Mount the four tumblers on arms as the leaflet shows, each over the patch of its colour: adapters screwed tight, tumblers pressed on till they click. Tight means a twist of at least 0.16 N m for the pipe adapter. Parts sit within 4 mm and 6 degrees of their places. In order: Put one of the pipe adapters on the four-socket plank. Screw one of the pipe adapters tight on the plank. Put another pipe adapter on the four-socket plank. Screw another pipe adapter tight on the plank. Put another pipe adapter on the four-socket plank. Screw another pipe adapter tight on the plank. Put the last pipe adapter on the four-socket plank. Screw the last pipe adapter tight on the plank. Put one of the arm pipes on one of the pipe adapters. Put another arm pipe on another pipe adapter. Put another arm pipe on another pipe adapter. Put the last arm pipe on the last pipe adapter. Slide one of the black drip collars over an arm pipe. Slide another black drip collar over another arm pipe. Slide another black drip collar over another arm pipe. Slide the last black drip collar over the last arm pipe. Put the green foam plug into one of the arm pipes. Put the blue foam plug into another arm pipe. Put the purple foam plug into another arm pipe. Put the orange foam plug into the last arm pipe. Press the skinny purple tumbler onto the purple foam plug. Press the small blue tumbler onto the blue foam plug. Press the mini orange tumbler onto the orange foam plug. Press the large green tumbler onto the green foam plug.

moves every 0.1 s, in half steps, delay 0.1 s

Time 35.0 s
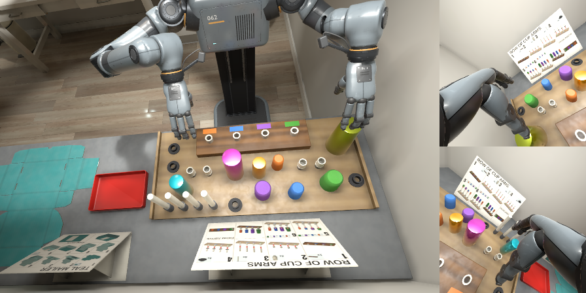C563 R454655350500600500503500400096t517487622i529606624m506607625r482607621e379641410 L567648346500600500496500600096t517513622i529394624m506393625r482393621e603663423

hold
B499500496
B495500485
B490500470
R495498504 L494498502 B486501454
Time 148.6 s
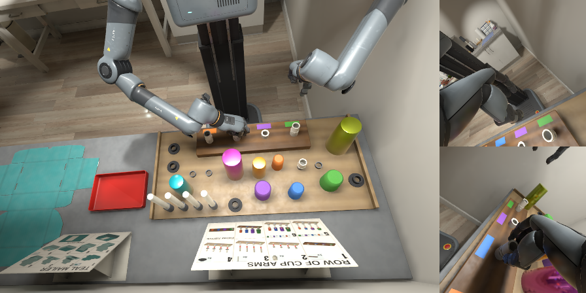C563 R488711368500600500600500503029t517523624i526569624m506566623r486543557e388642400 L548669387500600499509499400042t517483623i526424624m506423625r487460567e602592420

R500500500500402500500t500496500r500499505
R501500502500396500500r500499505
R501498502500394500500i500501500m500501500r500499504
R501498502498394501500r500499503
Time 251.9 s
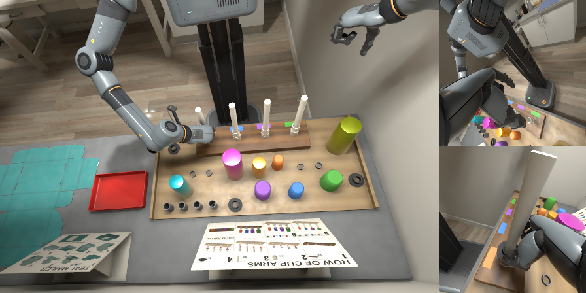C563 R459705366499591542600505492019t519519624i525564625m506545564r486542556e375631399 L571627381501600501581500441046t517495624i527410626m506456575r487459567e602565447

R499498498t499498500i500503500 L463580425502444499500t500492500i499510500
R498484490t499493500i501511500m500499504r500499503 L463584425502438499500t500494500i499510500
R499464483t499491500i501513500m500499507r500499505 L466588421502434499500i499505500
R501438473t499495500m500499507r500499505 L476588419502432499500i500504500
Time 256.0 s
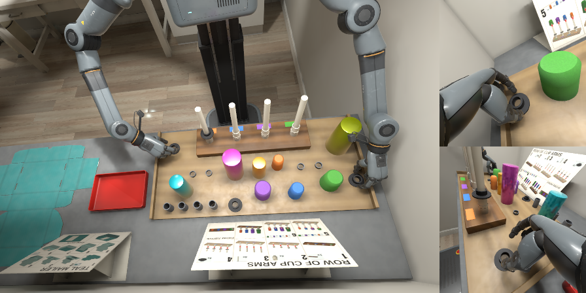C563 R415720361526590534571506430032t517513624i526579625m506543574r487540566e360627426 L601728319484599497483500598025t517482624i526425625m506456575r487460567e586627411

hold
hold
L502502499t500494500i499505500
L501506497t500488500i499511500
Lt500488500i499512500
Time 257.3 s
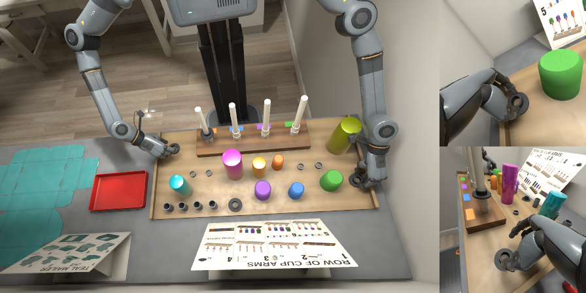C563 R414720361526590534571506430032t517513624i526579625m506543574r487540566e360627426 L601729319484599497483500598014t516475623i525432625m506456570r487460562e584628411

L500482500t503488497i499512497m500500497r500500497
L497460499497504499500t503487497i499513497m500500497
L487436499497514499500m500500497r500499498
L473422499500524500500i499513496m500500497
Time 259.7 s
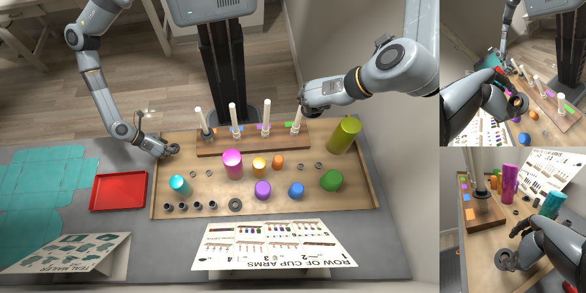C563 R414720361526590534571506430032t517513624i526579625m506543574r487540566e360627426 L541633343504599514597499478014t516474623i525433625m506455564r487458557e594575405

L470520611502550499500
L477538604502546499500e513498525
L488560582503542501500e507506510
L500574555503536501500e500516496
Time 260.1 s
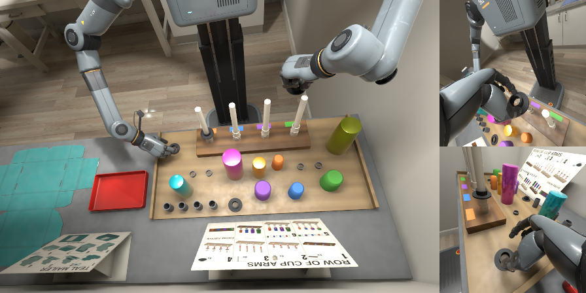C563 R414720361526590534571506430032t517513624i526579625m506543574r487540566e361627426 L536638365509599512584499445014t516474623i525433625m506455564r487458557e597573412

L506574530502528499500
L510564513502522499500
L508548503
L503532503500504500500
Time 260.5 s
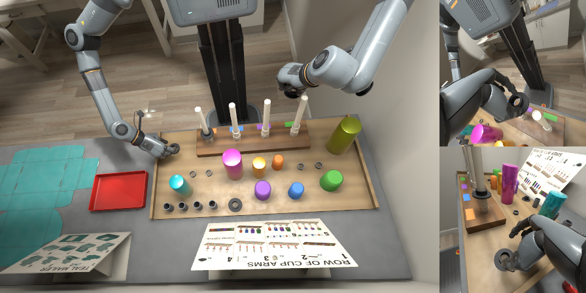C563 R415720361526590534571506430032t517513624i526579625m506543574r487540566e360627426 L537653371511599511572500430014t516474623i525433625m506455564r487458557e597577410

L501516502500502500500
hold
hold
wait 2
L511498500
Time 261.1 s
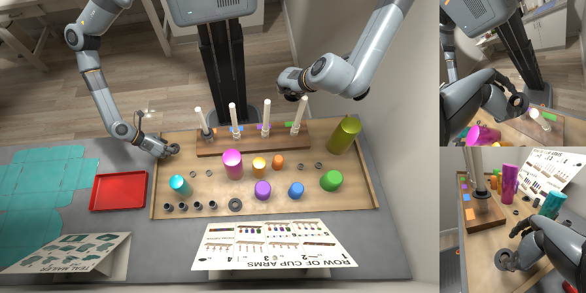C563 R414720361526590534571506430032t517513624i526579625m506543574r487540566e360627426 L537656371511599511571500430014t516474623i525433625m506455564r487458557e596579409

L523500497
L533502495
L536502493
L533504495
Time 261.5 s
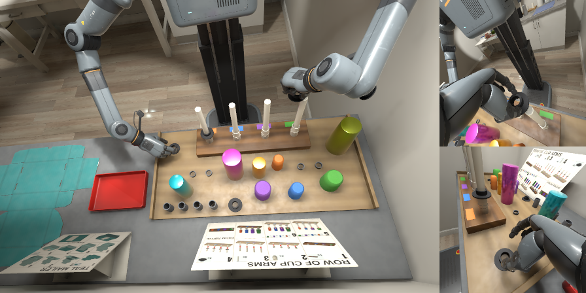C563 R414720361526590534571506430032t517513624i526579625m506543574r487540566e360627426 L542656371511599511571500430014t516474623i525433625m506455564r487458557e597579410

L524506496
L514506498
L506508498
L502510499
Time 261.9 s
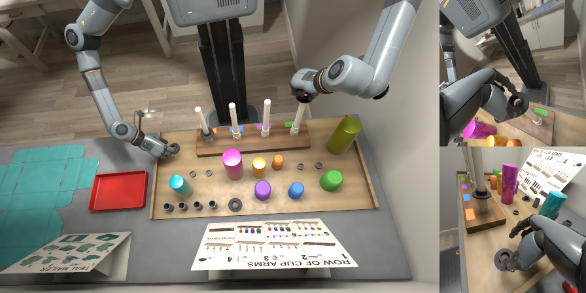C563 R415720361526590534571506430032t517513624i526579625m506543574r487540566e360627426 L547657370511599511571500430014t516474623i525433625m506455564r487458557e598579412

L500512500
L500516500
L500518500499500498500
L497520499503500492500
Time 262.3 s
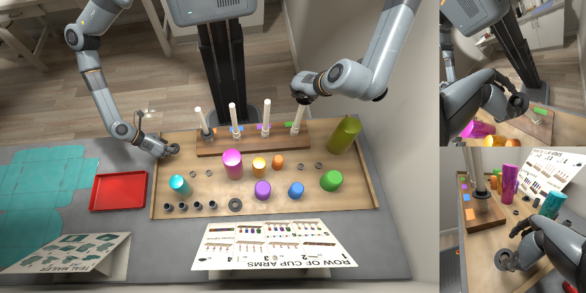C563 R414720361526590534571506430032t517513624i526579625m506543574r487540566e360627426 L547660370511599512571500430014t516474623i525433625m506455564r487458557e598580411

L497522499508500488500
L495526498513500484500
L497534497515500478500
L494546496519500468500
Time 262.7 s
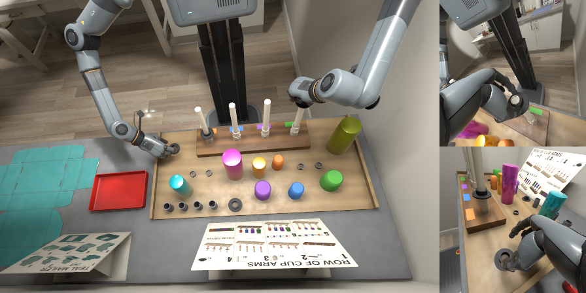C563 R415720361526591534571506430032t517513624i526579625m506543574r487540566e360627426 L547665370519597517571498429014t516474623i525433625m506455564r487458557e595583406

L494558496523500464500
L496560495512500482500e464528457
L500558500495500504500
L503560503491500510500
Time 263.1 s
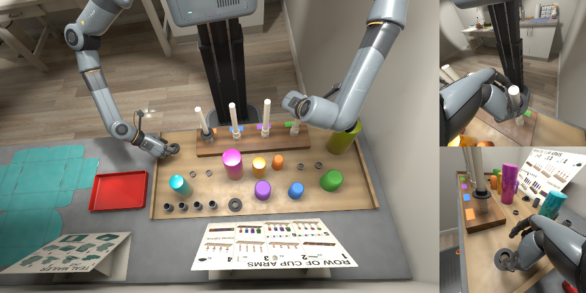C563 R414720361526590534571506429032t517513624i526579625m506543574r487540566e360627426 L547676369538588529570494429014t516474623i525433625m506455564r487458557e587589395

L504562505
L500562500
L499562498
L499556498
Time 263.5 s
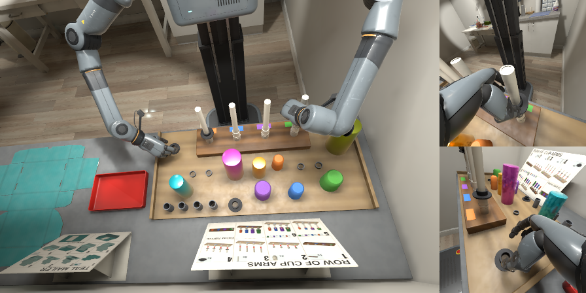C563 R415720361526591533571506430032t517513624i526579625m506543574r487540566e361627426 L547689369533591526570494429014t516474623i525433625m506455564r487458557e585596394

L500548500
L501540502t504487497r500499500
L501532502
L502526499
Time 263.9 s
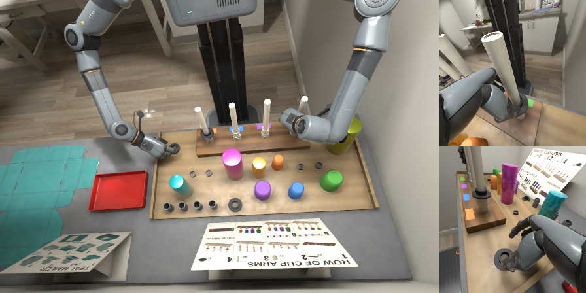C563 R414720361526590534571506430032t517513624i526579625m506543574r487540566e361627426 L547700369533591526570494429014t516474623i525433625m506455564r486458557e582603392

L499520498
hold
L500504500
L500502500
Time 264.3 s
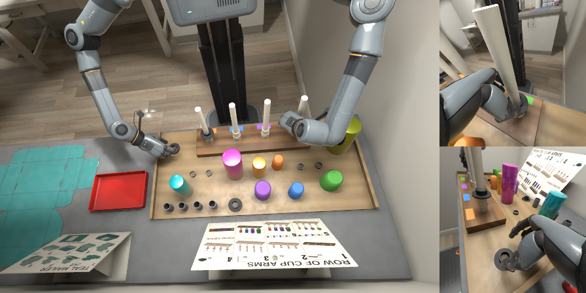C563 R414720361526590534571506430032t517513624i526579625m506543574r487540566e361626426 L547704369534591526570494429014t517475624i525433625m506455564r486457557e581605392

hold
R500502500t500502500i500497500 Lt501490498i499509498
R496512506t500504500i499496500 L500500500t501497499i500503499
R494522511t500502500i500498500 Lt500501500i500499500
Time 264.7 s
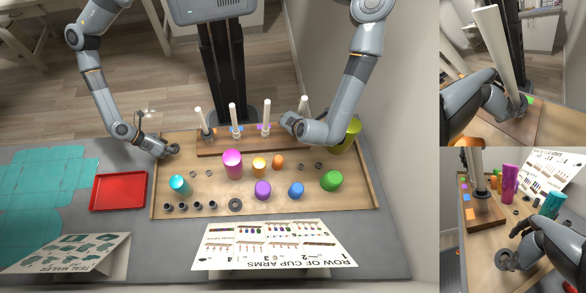C563 R414721361526591534571506430031t517514624i526577625m506543574r487540566e361627426 L547704369533591526570494429014t517475624i525433625m506455564r486457557e581605392

R497530512497502499500t501506499i500494499m500500499r500500499 L500500500t500501500i500499500
R499532507t500501500i500498500m500500501r500500501 Lt500502500i500498500
R499528503500500500500t500505499i499495499m500500499r500500499 Lt500502500i500498500
R500520500t500499500i500502500m500500501r500500501 Lt500506500i500495500m500500502r500501501
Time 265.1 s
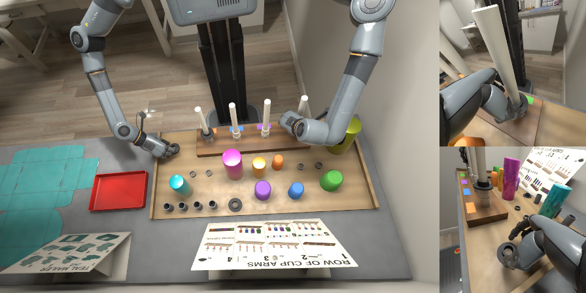C563 R414727363527591533570505429024t517518624i526573625m506543575r487540566e363630428 L547704369533591526570494429018t517477624i526430625m506455564r486457557e581605392

Lt500509500i501491500m500501505r500501505
Rt500498500 Lm500502507r500501505
R498500501 Lm500501507r500501505
Lm500500506r500501505
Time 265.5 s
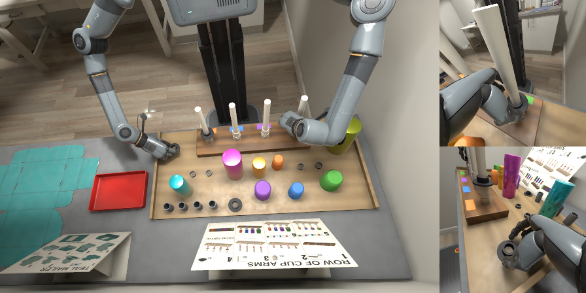C563 R414729363527591533571505429025t517517623i526575625m506543575r487540567e364632427 L547704369533591526570494429029t517485624i526422625m506457570r487458561e581605392

Rt500503500i500498500 Lr500501504
R501502502t500509500i499493500 Lr500501503
R501506502t500512500i499489500
Rt500511500i499489500
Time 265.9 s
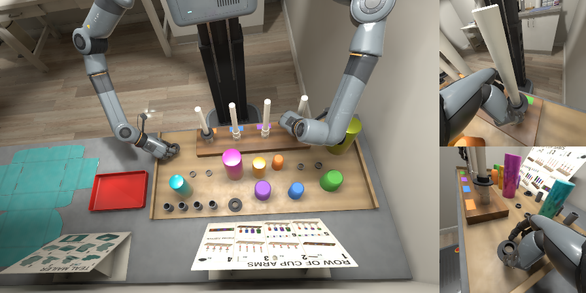C563 R414729363527591533570505429018t517523623i526570625m506543575r487540567e364632428 L547704369533591526570494429031t517486623i526421625m506457574r487460566e581605392

Rt500502499i500499499m500500499r500500499
Rt500506498i500496498m500500497r500500497
Rt501508498i500494498 Lm500500501
Rt500509498i499492498m500500497r500500497
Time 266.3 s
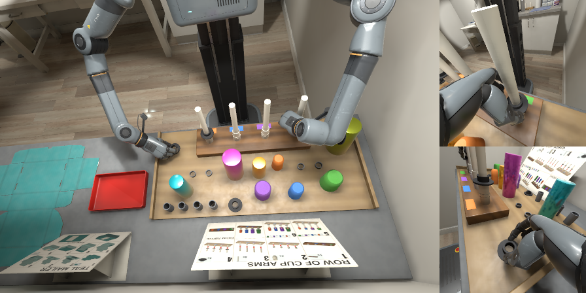C563 R414729363526591533570505429016t517524623i525568625m506544573r487540565e364632427 L547704369533591526570494429031t517487623i526421625m506457574r487460566e581605392

Rm500500497r500500497
Ri499492498m500500497r500500497
Rm500500497r500500497
R500500500t501510498i499490498m500500497r500500497 L499496498t500503500i500497500
R500482500t501512498i499488497m500500497 L493480494t500509500i501492500
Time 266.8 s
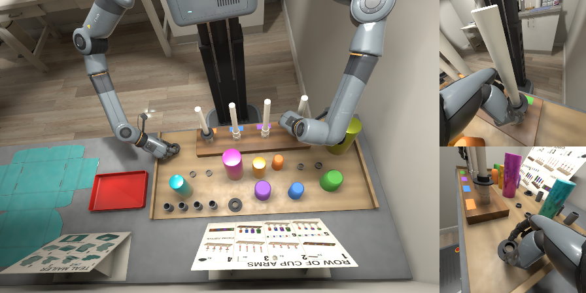C563 R414729363526591533570505429015t517525623i525568625m506544569r487540561e364632427 L547704369533591526570494429031t517487623i526421625m506457575r487460566e581605392

R498460501500498500500m500500497r500501498 L484460489t500514500i501487500
R500434500500492500500t502508499i500492498m500500497r500501498 L475436483i501489500
R501414502500486500500t502507499i499494499m500501498 L473418479500494500500
R501394502499482498500t503508498i500492498r500501499e468438501 L485402476495470504500
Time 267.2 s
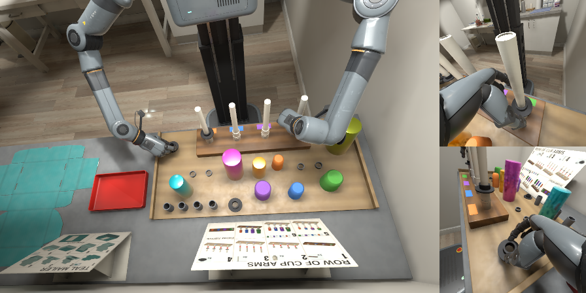C563 R413722363525591534572505431014t516525623i525567625m506544565r487541558e360626428 L544696367533591525570494429050t517499624i528409625m506457575r487460566e582601391

R501384502499480498500t502510498i499491498m500501499 L501394473492444508500
R503380503500478500500t502511498i499489497r500501499 L524406465490430511500
R505374502502476499500t502512497i499488496 L540424452487424510500
R504376500502474499500 L549450442486422508500
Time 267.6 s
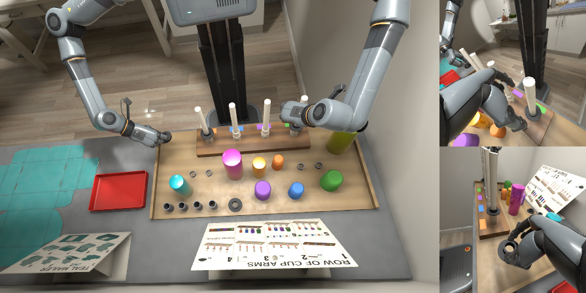C563 R413698363520591536581505442015t516525623i525568625m506545564r486542557e354611427 L543675361520593529590494457053t517501623i528407625m506457575r487460566e591590400

R502378499502472499500 L551468436485424506500
R504380500502472499500t503512497 L550482435484426503500e526480550
R513382501502470499500 L550490435483424501500e522484545
R537388504502470499500 L552496434484424498500e518486540
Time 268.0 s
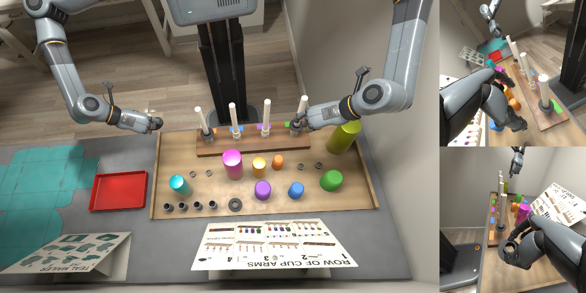C563 R414671363513591539591505459014t516525623i525567624m506545563r486543556e351595425 L552667347501597525599496513053t517501623i528407625m506457575r487460566e598586412

R561400506502470499500 L553500436485424496500
R586422506500468500500 L553500431483424492500
R604446507500468500500 L554502429485424491500
R614470507502470499500t503510498i499490498 L550502430487430490500
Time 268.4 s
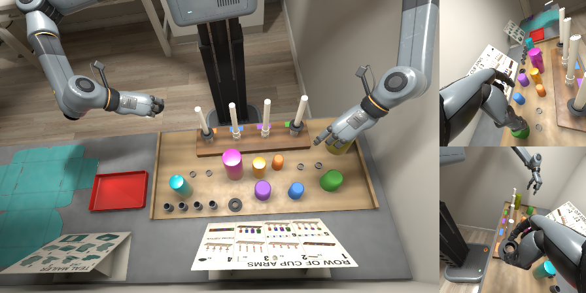C563 R426650365503591541598505481014t516525623i525567624m506545563r486543556e353593417 L563666333494599512576497565053t517501623i528407625m506457575r487460566e601583418

R621484506502470499500t503506499i500494499 L548502431487436490500
R623492507500470500500t503505499i500495499 L540512441490446491500
R623496507500470500500t502506499i499493498m500500501r500500501 L532524453494458492500
R626498508500470500500t501508499i499492498 L518532472497474493500
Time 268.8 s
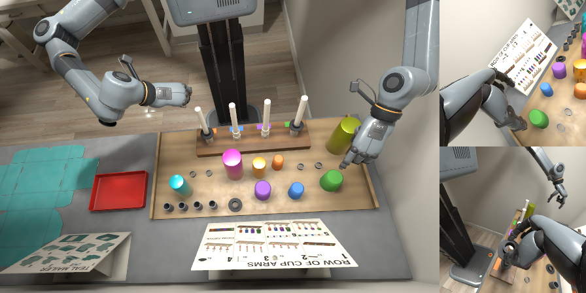C563 R451646366494591542600506503015t517525623i525568625m506545563r486543556e364606397 L573667318497600502538499592053t517501623i528407625m506457575r487460566e600581416

R624500509500472500500t501509498i499491498e602536414 L507530491498486496500
R622500510499472498500t501511498i499490498m500500499e611528423 L502520499
R622500510499472498500t502512497i499489497r500500499e616516432
R620498511497474499500t502512497i499488496e621506443
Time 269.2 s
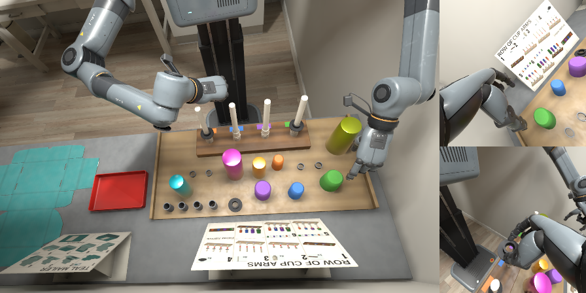C563 R478646368484590540597506525015t517525623i525568625m506545564r486543557e386614378 L576673314500600501526500597053t517501623i528407625m506457575r487460566e598581412

R625498511497476499500
R622500510499476498500
R620502509499478498500i499489497
R612506508499480498500
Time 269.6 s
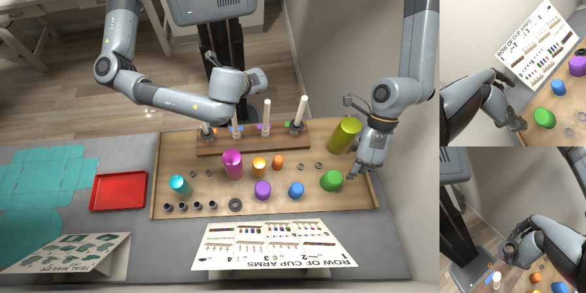C563 R504646370476590536590506544015t516525623i525567624m506545563r486543556e414614367 L576673315500600500526500597053t517501623i528407625m506457575r487460566e598581412

R596512506498484496500
R567530504498488496500
R539544500499492498500
R517542499499496498500
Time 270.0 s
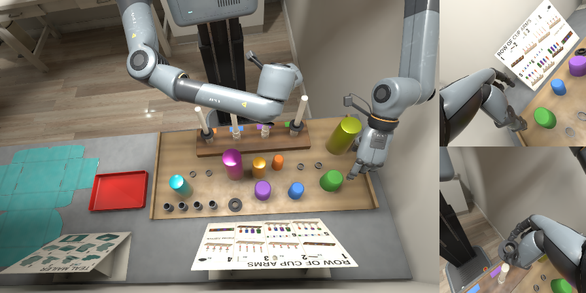C563 R525649372472590532583506556015t516525623i525567624m506545563r486543556e438611367 L576673315500600500526500597053t517501623i528407625m506457575r487460566e598581412

R504530498
R497518499t503510498i499490498
R497506499499500498500t502506499i499494499
R500500500t502505499i499495499m500500501r500500501
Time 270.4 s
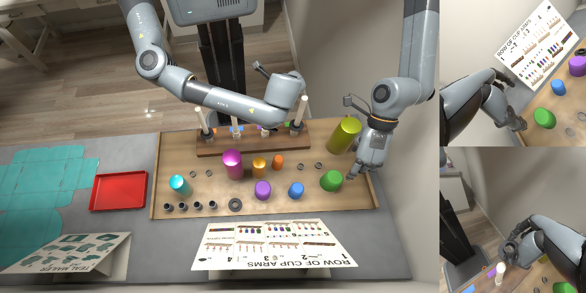C563 R527656372471590531582506557015t517525623i525567625m506545563r486543556e441613368 L576673315500600500526500597053t517501623i528407625m506457575r487460566e598581412

Rm500500502
R499500498r500500502
R491500493
R480500489
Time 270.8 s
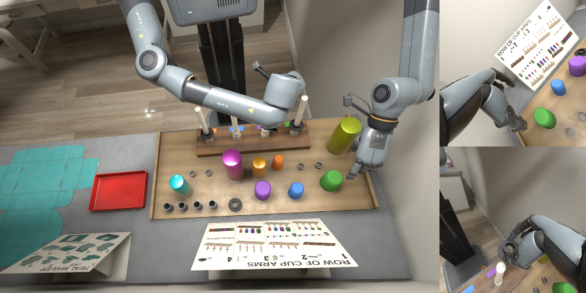C563 R527656371472591531582506557015t517525623i525568625m506545565r486543557e441613368 L576673315500600500526500597053t517501623i528407625m506457575r487460566e598581412

R472500486
R469502485
R474506485
R483508490
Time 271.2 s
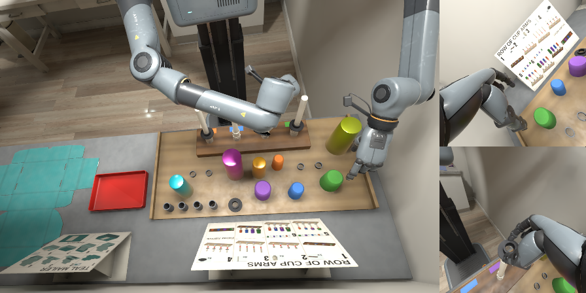C563 R521657369472591531582506557016t517525623i525568625m506545565r487543558e437613367 L576673315500600500526500597053t517501623i528407625m506457575r487460566e598581412

R489510494
R495510498
R497512499
R500512500
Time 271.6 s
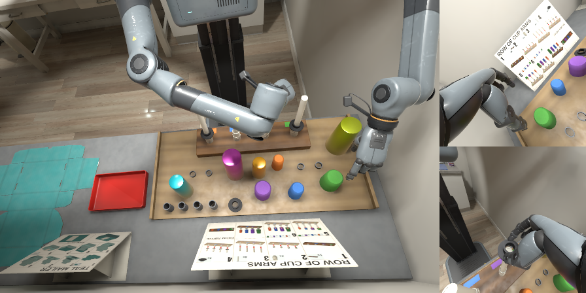C563 R519659367472591531582506557016t517525623i525568625m506545565r487543558e435614367 L576673315500600500526500597053t517501623i528407625m506457575r487460566e598581412

R500514500
R500518500
R500522500
R500522500
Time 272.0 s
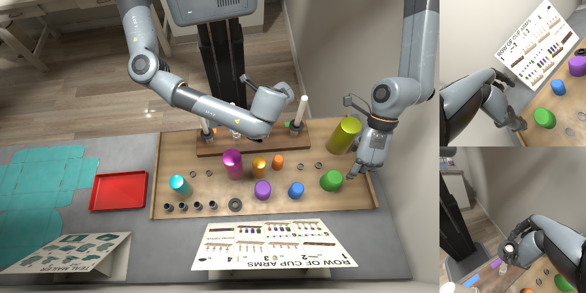C563 R519662367472591531582506557016t517525623i525568625m506545565r486543558e435615368 L576673315500600500526500597053t517501623i528407625m506457575r487460566e598581412

R500526500
R500532500
R500542500
R500552500
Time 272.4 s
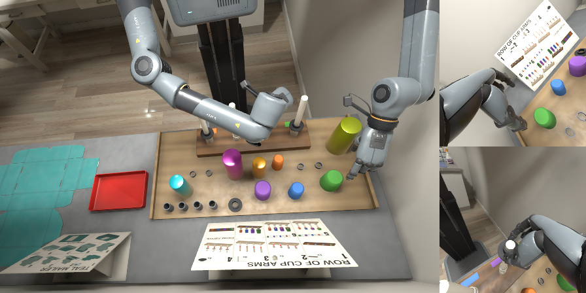C563 R519668367472591531582506557016t517525623i525568625m506545565r486543558e436617369 L576673315500600500526500597053t517501623i528407625m506457575r487460566e598581412

R500558500
R500558500
R501558502
R500562500
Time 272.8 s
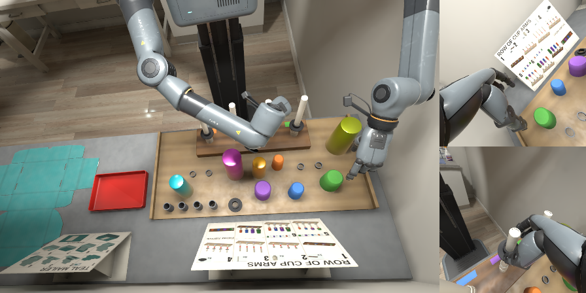C563 R519680367471591531582506558016t517525623i525568625m506545565r486543558e438621371 L576673315500600500526500597053t517501623i528407625m506457575r487460566e598581412

R500562500
R500562500t500506499r500499500
R500556500t500505499
R502548499499502498500t501506499
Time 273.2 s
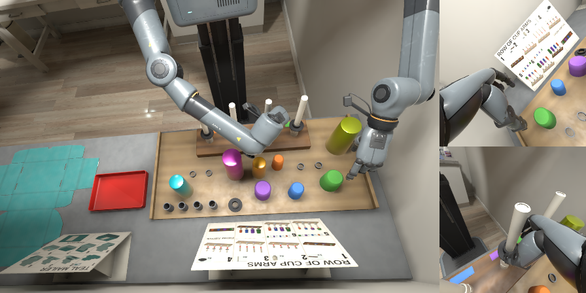C563 R519693367471590531581506558016t517525623i525568625m506545565r487542558e443626375 L576673315500600500526500597053t517501623i528407625m506457575r487460566e598581412

R500540500t501505499
R500534500
R500526500
R500518500
